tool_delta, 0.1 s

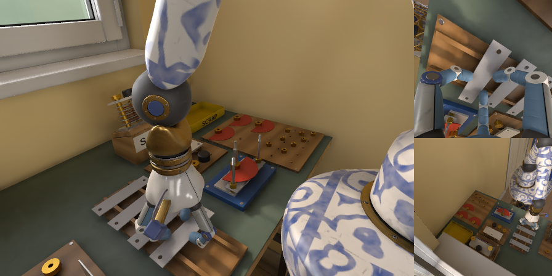R -60 348 281, 0 100 0, -78 0 62, 39, tips 0 -28 132, 23 14 132, -23 14 132. Base. Camera 365, -2 49 87, 100 5 0

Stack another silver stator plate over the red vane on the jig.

R497501462500500500485t500502499i499499499m501499499 B500500500
